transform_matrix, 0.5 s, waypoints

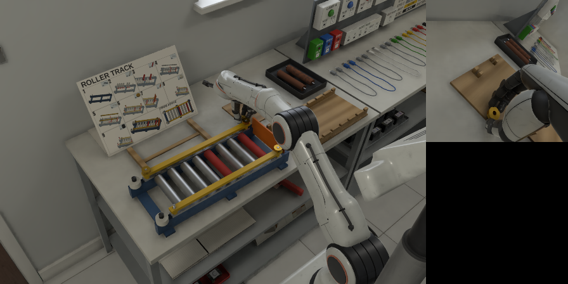R 815 -277 30, 1 -3 -100, 26 -96 4, 23, tips 21 44 177, 34 88 178, 9 88 178, -14 57 94, -30 56 85. Base. Camera -126 562 1106, 58 -42 -70, -59 -81 0
matrix: 0.965 0.263 0.015 0.815 0.263 -0.964 -0.035 -0.277 0.005 0.038 -0.999 0.030; gripper: 0.023; thumb: 0.021 0.044 0.177; index: 0.034 0.088 0.178; middle: 0.009 0.088 0.178; ring: -0.014 0.057 0.094; little: -0.030 0.056 0.085
base: 0.000 0.000 0.000

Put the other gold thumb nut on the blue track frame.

matrix: 0.964 0.264 0.010 0.813 0.264 -0.964 -0.041 -0.277 -0.001 0.043 -0.999 0.029; gripper: 0.006; thumb: 0.022 0.058 0.172; index: 0.033 0.083 0.176; middle: 0.009 0.083 0.175; ring: -0.014 0.057 0.087; little: -0.029 0.057 0.078
